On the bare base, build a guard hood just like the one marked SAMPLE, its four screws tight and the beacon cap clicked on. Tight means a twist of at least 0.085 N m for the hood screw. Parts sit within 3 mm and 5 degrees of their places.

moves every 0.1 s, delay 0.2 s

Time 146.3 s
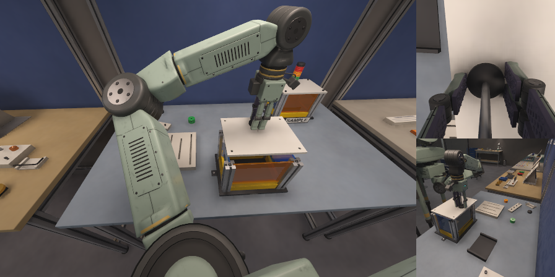C545 R539572344499600502506502400041e458540321

hold
hold
hold
R500502499
R499505498
R499504498
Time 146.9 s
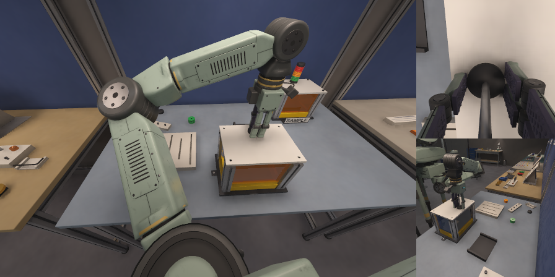C545 R539575340500600501506501400041e455542320

R500502499
R501501500
hold
R499500500
R499499499
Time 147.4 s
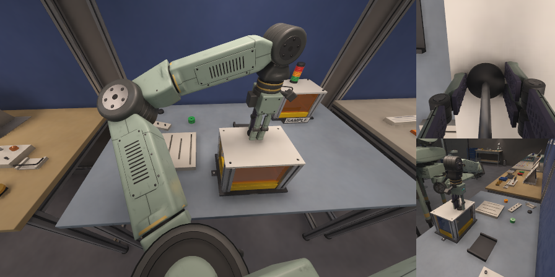C545 R539577340500600501506501400041e455543320

R500499499
hold
R500500499
R500501500
R500502500
R500503500
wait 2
R500504500500500500517
hold
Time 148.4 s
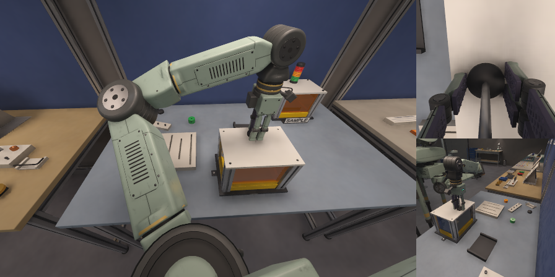C545 R539578340500600501506501400041e455543320

hold
hold
hold
hold
hold
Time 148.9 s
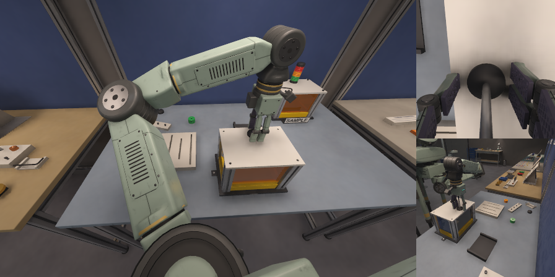C545 R539578340500600501506501400057e454543320

hold
R500486499
R501468499
R502453499
R500451501500498501464
R485459505500491501500
R468471508500482500500
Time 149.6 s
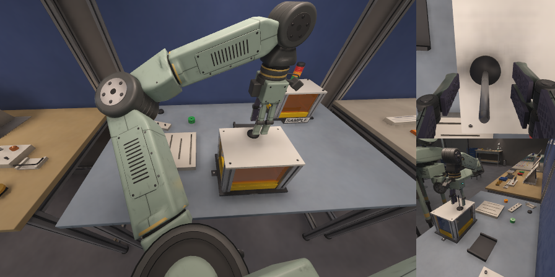C545 R539566340500600501506501400058e457538319

R450485512500473500500
R440497513500468500500
R436502515500466500500
R438502516500467500500
R437502517500466500500
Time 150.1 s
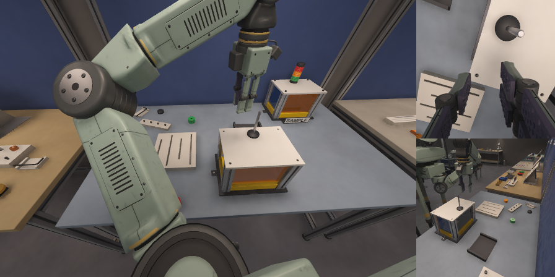C545 R520553344500600501542501409028e447531308

R439504517500466500500
R442510520500466501500
R446517524500467501500
R453527530500468501500
R460534533500469500500
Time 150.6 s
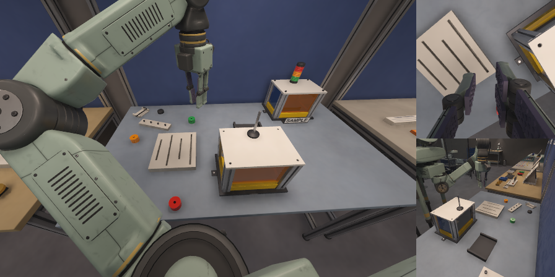C545 R490555352501600500584500446022e431533293

R464538536500470500500
R466540537501471501500
R468540537501473501500
R467542537501472501500
R468542538501472500500
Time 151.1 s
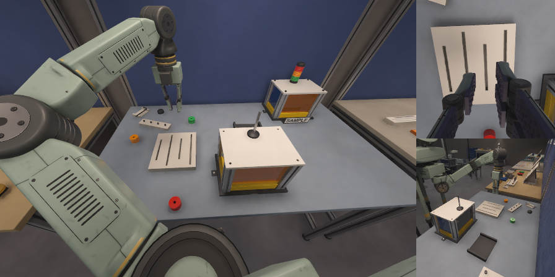C545 R465573371500600499600500506022e428539293

R468543538501472500500
R468544539501472500500
R472542537501474501500
R479539528501480501500
R490532516501489501500
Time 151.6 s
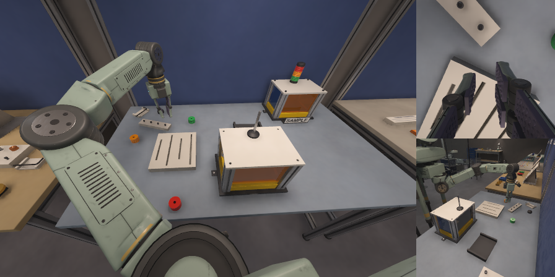C545 R447595390501600499583499555022e430549303

R496519508501495501500
hold
hold
hold
hold
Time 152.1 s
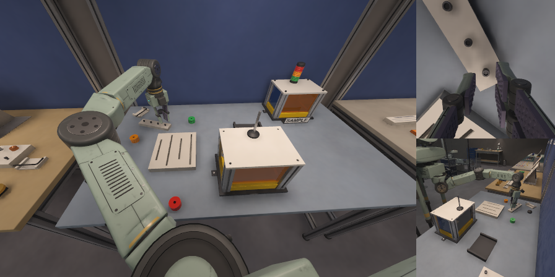C545 R441609398500600499570500572022e432556309

hold
hold
R501500501
hold
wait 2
R499513499
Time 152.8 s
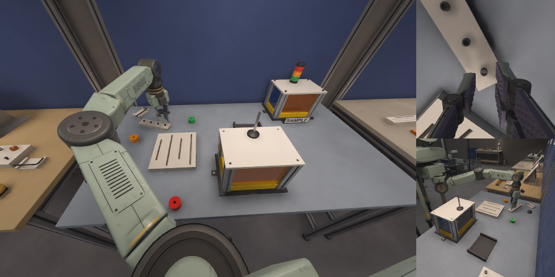C545 R441608399500600500570500571022e432556309

R498523499
R498520499
R499508500
hold
hold
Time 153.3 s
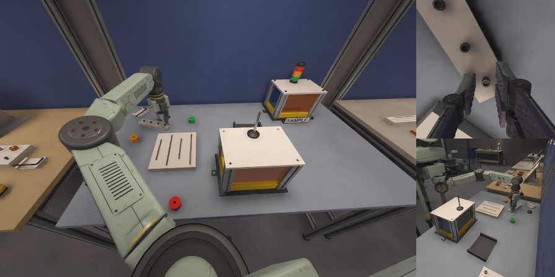C545 R440615398500600500570500571022e431559308

R500501500500500500485
hold
hold
hold
hold
hold
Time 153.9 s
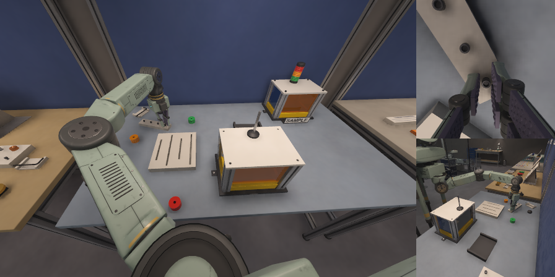C545 R440616398500600500570500571009e431559308

R501498500
R501493500500500500497
R501487500
R500483500
R500482500
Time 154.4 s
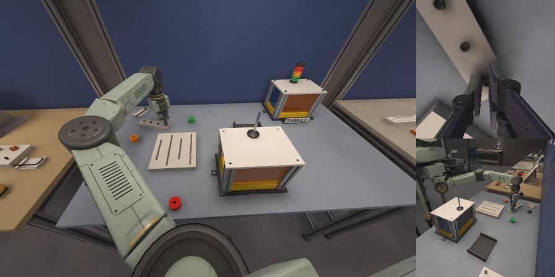C545 R441615398500600500570500571007e431559308

R500489500
R500496500
hold
hold
R511491491500496500500
R523481482500491500500e492489488
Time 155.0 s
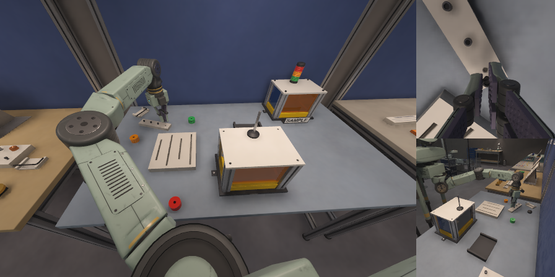C545 R441608398500600500570500571006e432556309

R532472475500488500500
R536468471500486500500
R539466470500485500500
R542466470499485499500
R543470470499485499500
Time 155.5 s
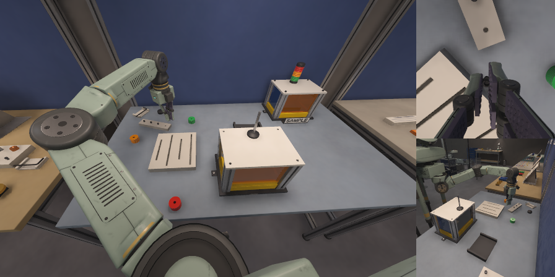C545 R453598389500600501558500581006e429549302

R544474469499484499500e502485492
R543478467499484499500e500493495
R545481466499483499500e502492497
R546485467499483499500e504496502
R548486466499483500500e507494503
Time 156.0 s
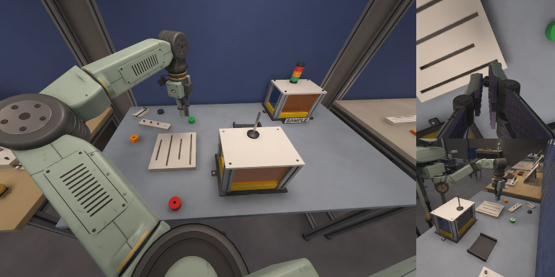C545 R475583372500600501533499595006e429539296

R547487466499484500500e508497507
R547486465499484499500e510494508
R546487465499484499500e513487505
R541490469499485499500
R530498477499489499500
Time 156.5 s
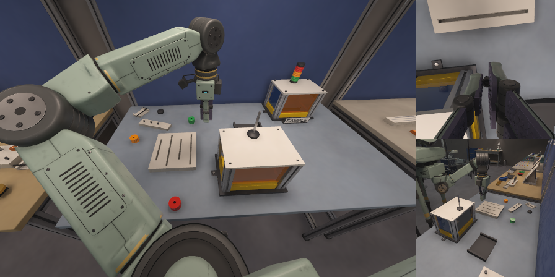C545 R500575354500600501503499600006e433535298

R518505486499494499500
R507506494
hold
hold
hold
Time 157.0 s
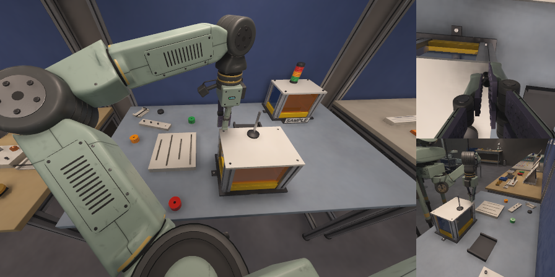C545 R513574344500600500486500599006e438530298

R500504499
R500507499
R499509500
R499508500
R500505500
hold
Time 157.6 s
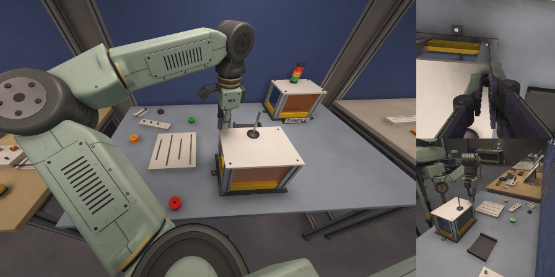C545 R513577344500600500486500599006e437531298

hold
R499502500500524500500
R499502500500549500500e496527518
R499502500500560501500
R499502500500562501500
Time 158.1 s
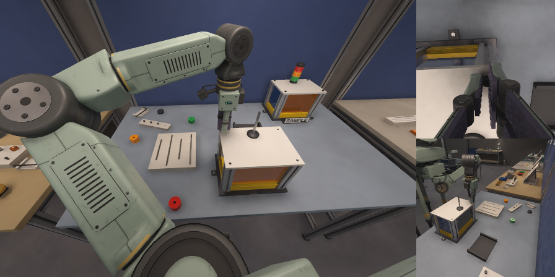C545 R513578344501600500509500600006e436533299

R499502501500562500500e500524514
R499502501500561500500e501515509
R499502501500561500500e500504502
R499502501500562500500e500503502
R499502501500561500500e500504502
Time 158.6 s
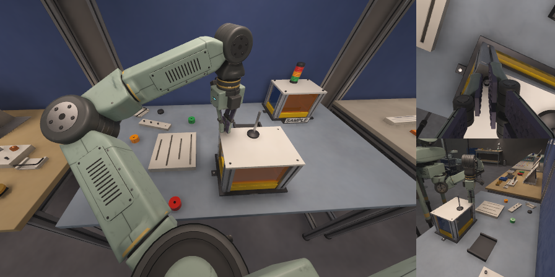C545 R513578344500600501594500535006e435545307

R499502500500562501500e500500500
R500502500500561501500e500498499
R500501500500561500500e500501501
R500502500500561500500e500500500
R500502500500562501500e500497498
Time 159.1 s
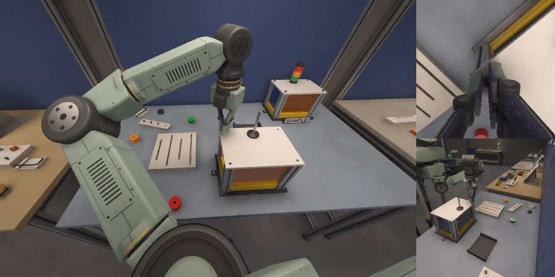C545 R513578345500600500572500431006e436546307

R500502499500562501500e500500500
R500502499500562500500e500501500
R500502499500562500500e500502501
R500502499500561501500e500503502
R499502499500562501500e500500500
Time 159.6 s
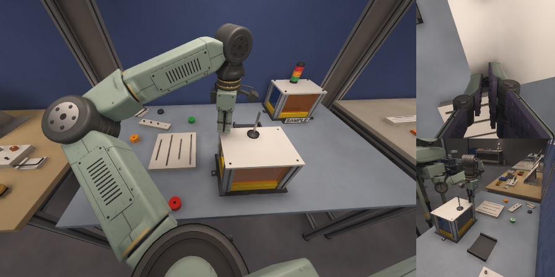C545 R513578345501600501469501405006e436545307

R499502499500562501500e499498498
R499502499500562501500e500500500
R499502499500562501500e500500500
R499502499500562501500e499498498
R498502499500562501500e500504502
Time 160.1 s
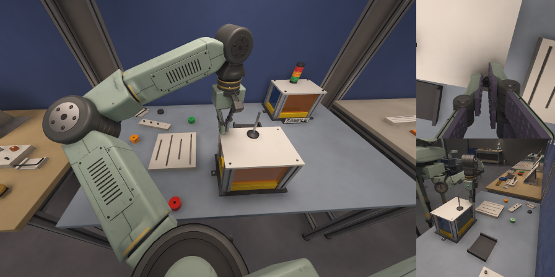C545 R514578344501600501401501486006e436546308

R498502499500561501500e501509505
R499502499500558501513e501507504
R499502500500537501500
R499502500
hold
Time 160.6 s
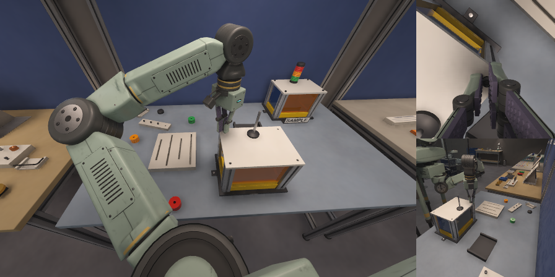C545 R513578344500600500440500580008e436547309

hold
hold
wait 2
R500501500500475500500
R501501500500451500500e498476485
R501501500500439500500
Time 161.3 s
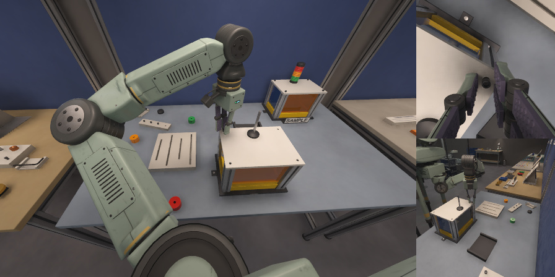C545 R513578344500600500444500583019e436548309

R501501501500439499500
R500501502500439499500e500486490
R499501501500439500500e499499499
R499501501500439500500e499501501
R500501501500439500500e499501501
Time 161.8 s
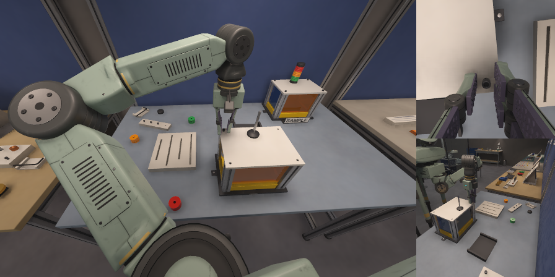C545 R513578344500600500400500496019e436536302

R500501501500440500500e500501500
R500501501500438500500e499503501
R499501501500439500500e499502500
R499501501500438500500e499498498
R499501500500440500500e499500499
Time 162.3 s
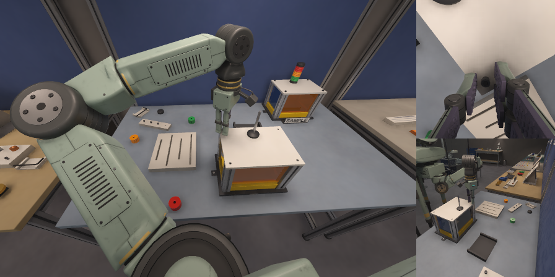C545 R513578345500600500460500408019e436537302

R500500500500439500500e499501500
R500500500500440500500e500498498
R500500500500439500500e500498498
R500500499500438500500e499501500
R500500500500440500500e499499499
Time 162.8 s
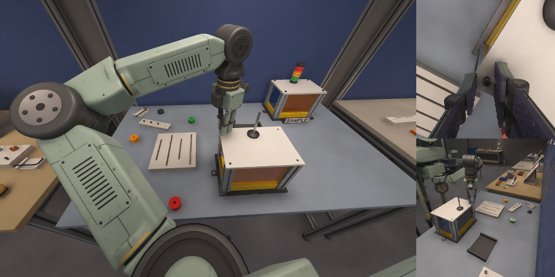C545 R513578345500600500565500424019e436536302

R500500500500439500500e500499499
R500500500500439500500e500501500
R500500500500439500500e499503502
R500500499500439500500e500499500
R500500499500439500500e500497498
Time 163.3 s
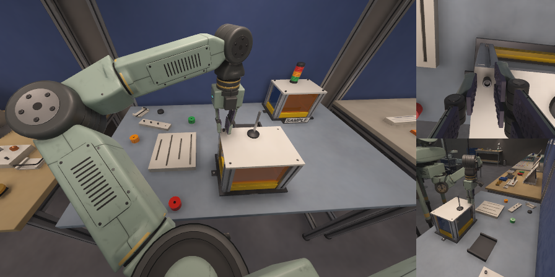C545 R513578344500600500596500526019e436536301

R501500499500439500500e501500500
R501500500500439500500e502492496
R501500500500443500500
R500500500500463500500
R500500500500486500500
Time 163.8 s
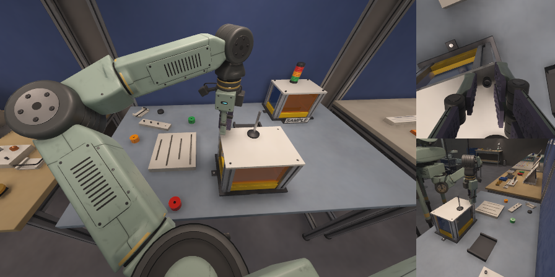C545 R513578344500600500519500598019e436535301

hold
hold
R500500500500501500488
R501500500e499506504
R501501500e498510507
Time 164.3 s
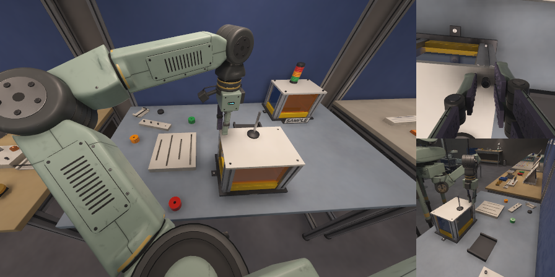C545 R513578344500600500486500599019e437530298

Re499507505
R500501500500504500500
R500501500500525500500
R499501500500547500497
R499500500500559500500e497531519
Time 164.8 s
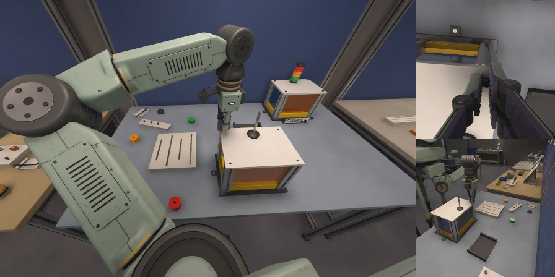C545 R513578344500600500487500599007e436533300

R499500500500561500500
R500500500500561500500e501521513
R500500501500561500500e500506503
R500500500500560500500e500497498
R500500500500561500500e500498499
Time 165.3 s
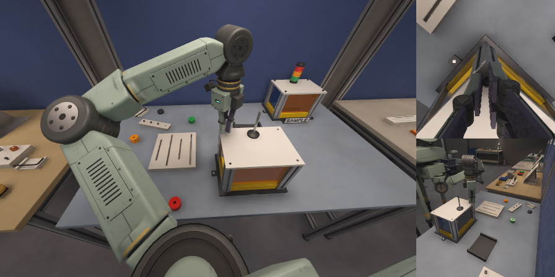C545 R513578344500600500578500563006e436546307

R500500500500561500500e501500501
R501499500500562500500e501500501
R501499500500561500500e501502502
R501499500500561500500e501501501
R501499500500560500500e500497499
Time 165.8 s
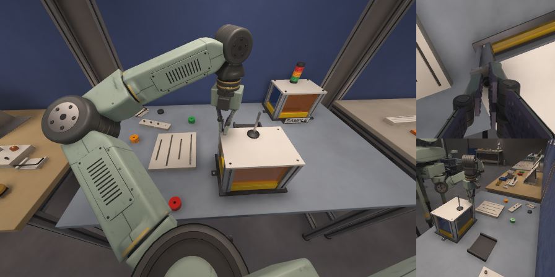C545 R513578344500600500591500458006e436546307

R501499500500561500500e501498500
R501499499500561500500e500500500
R501499499500561500500e500498499
R501499499500560500500e500502501
R501499499500562500500e501502502
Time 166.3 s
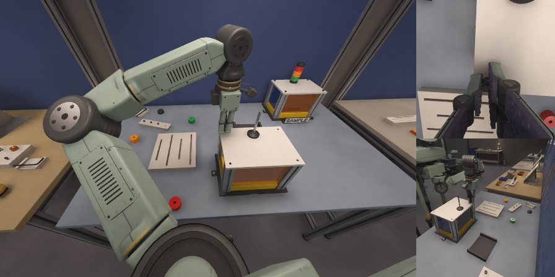C545 R513578345500600500501500400006e436546308

R500499499500561500500e500498499
R500499499500560500500e500498499
R500499499500561500500e500501500
R500500499500561500500e500498499
R500500499500560500500e500497499
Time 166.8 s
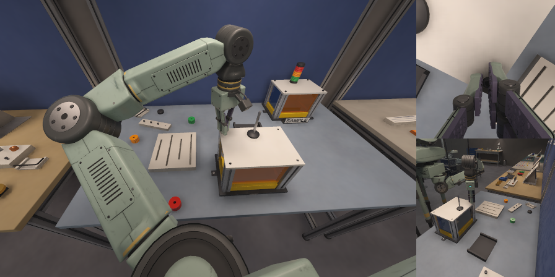C545 R514578345500600500411500455006e436546308

R500500499500561501500e500501501
R500499499500562500500
R500499499500557500513e502515509
R500499500500536500500
Re500500500
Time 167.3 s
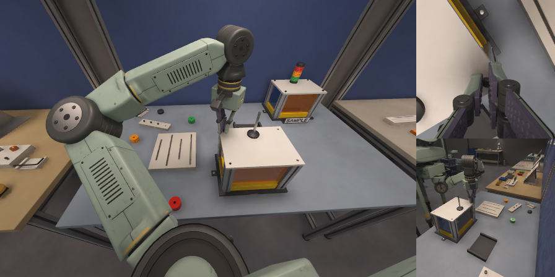C545 R514578344500600500421500561006e436548309

R500501500500502500500
hold
hold
hold
R500500500500475500500
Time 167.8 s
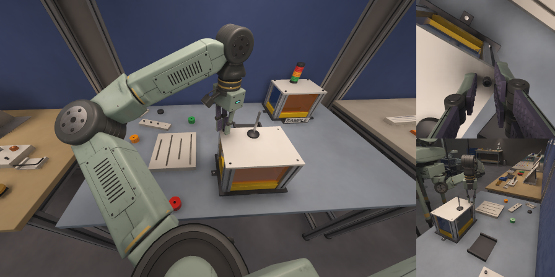C545 R514578344500600500444500583019e436549310

R500500500500450500500
R500501501500439500500e498471482
R500501501500439500500
R500501501500439500500e500482488
R500501501500439500500e500492494
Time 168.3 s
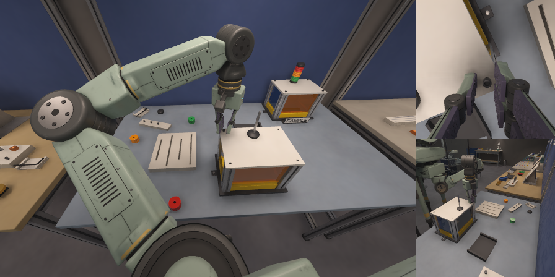C545 R514578344500600500404500529019e436542306

R500501501500440499500e499499498
R499501502500439500500e499502501
R499501501500439500500e499504502
R500501500500439500500e499501500
R500501500500439500500e499498498
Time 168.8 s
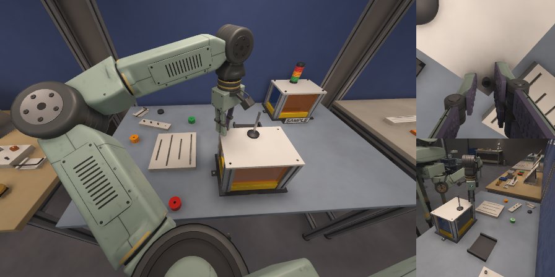C545 R513578345500600500424500435019e436537302

R500501500500439500500e499501500
R500501500500440500500e499501500
R499501501500438500500e500498498
R499501501500439500500e499499498
R500501500500439500500e499502500
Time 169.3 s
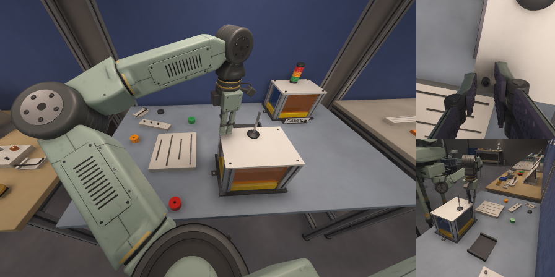C545 R513578345500600500537500407019e436537302

R500501500500440500500e500498498
R500501499500438500500e499499499
R500501499500439500500e498504502
R500501500500439500500e499504502
R500501500500440500500e500499499
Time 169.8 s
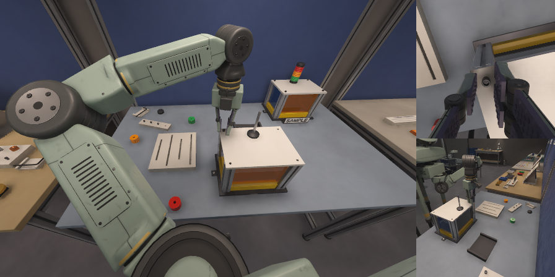C545 R513578344500600500600500494019e436536302

R500501500500439500500e500498498
R501501499500439500500e500500500
R500501500500438500500e500495496
R501501500500439500500e500495497
R501501500500442500500e501491494
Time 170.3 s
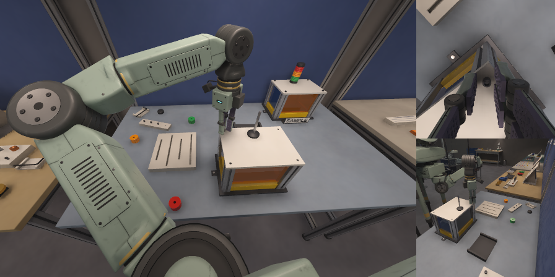C545 R513578344500600500550500586019e436536302

R501501500500464500500
R501501500500486500500
hold
hold
R500501500500500500488
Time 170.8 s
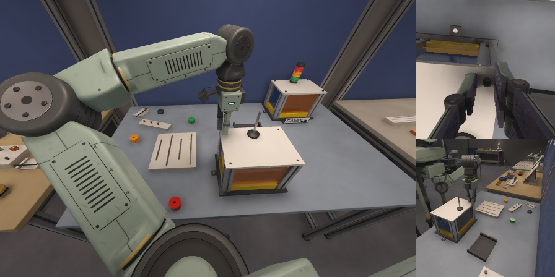C545 R513578344500600500486500599019e437532299

hold
hold
R501501501
hold
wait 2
R500501500
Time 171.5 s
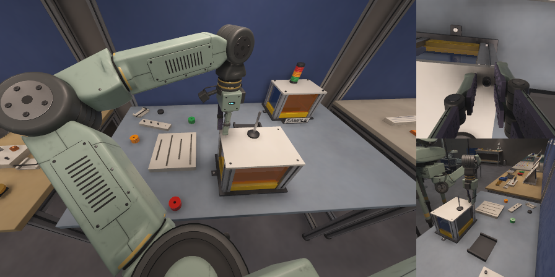C545 R514578344500600500485500599019e437532299

hold
hold
R500500500500505500497
R499500500500525500500
R499501500500547500500
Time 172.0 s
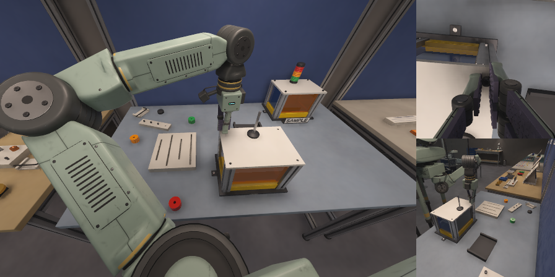C545 R514578344500600500486500599008e437532299

R500500500500559500500e497531519
R500500500500561500500
R500500501500562500500e500519512
R500500501500562500500e501507505
R501500501500560500500e500503502
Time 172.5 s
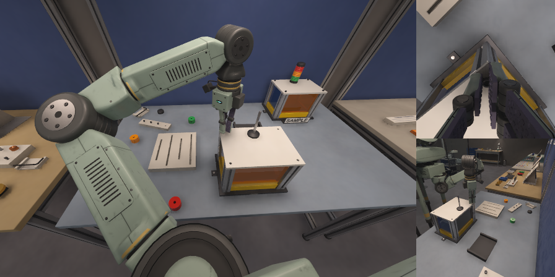C545 R513578344500600500570500572007e436543306

R501500501500562500500e500499499
R501500501500562500500e500498499
R501500501500561500500e500502501
R501500500500560500500e500501501
R501500500500561500500e500501501
